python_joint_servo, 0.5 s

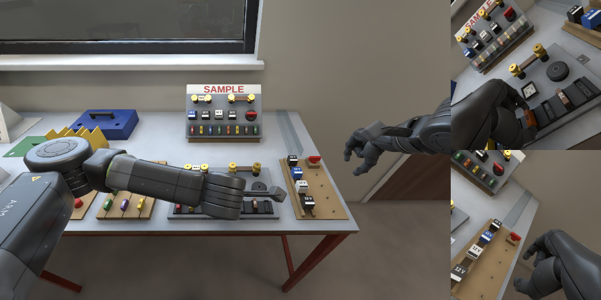R joints 99 80 -84 125 71 -74 49, 428 -328 161, 0 0 -100, 100 -1 0, 20, tips 15 23 124, 15 71 126, 6 44 74, -10 41 66, -22 39 59. L joints 84 17 -93 122 44 -98 102, 388 -14 46, 0 0 -100, -100 0 0, 16, tips 14 -25 124, 16 -66 125, 6 -45 62, -10 -43 56, -22 -42 51. Torso joints 278. Base. Head 0 40. Camera 103 -3 513, 73 0 -68, 0 -100 0
right.servo_j([1.730, 1.391, -1.465, 2.188, 1.235, -1.290, 0.851])
right.gripper.move(0.020)
right.move_thumb(0.015, 0.023, 0.124)
right.move_index(0.015, 0.071, 0.126)
right.move_middle(0.006, 0.044, 0.074)
right.move_ring(-0.010, 0.041, 0.066)
right.move_little(-0.022, 0.039, 0.059)
left.servo_j([1.469, 0.300, -1.622, 2.123, 0.765, -1.719, 1.782])
left.gripper.move(0.016)
left.move_thumb(0.014, -0.025, 0.124)
left.move_index(0.016, -0.066, 0.125)
left.move_middle(0.006, -0.045, 0.062)
left.move_ring(-0.010, -0.043, 0.056)
left.move_little(-0.022, -0.042, 0.051)
torso.move(0.278)
base.move(0.000, 0.000, 0.000)
head.move(0.000, 0.697)

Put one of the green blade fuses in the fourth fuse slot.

right.servo_j([1.729, 1.391, -1.465, 2.189, 1.234, -1.290, 0.852])
right.move_thumb(0.014, 0.022, 0.124)
right.move_index(0.016, 0.071, 0.126)
right.move_ring(-0.010, 0.041, 0.067)
right.move_little(-0.021, 0.039, 0.059)
left.servo_j([1.526, 0.578, -1.556, 2.263, 0.840, -1.654, 1.649])
left.gripper.move(0.021)
left.move_thumb(0.015, -0.021, 0.124)
left.move_index(0.016, -0.070, 0.125)
left.move_middle(0.006, -0.044, 0.069)
left.move_ring(-0.010, -0.041, 0.062)
left.move_little(-0.021, -0.040, 0.056)
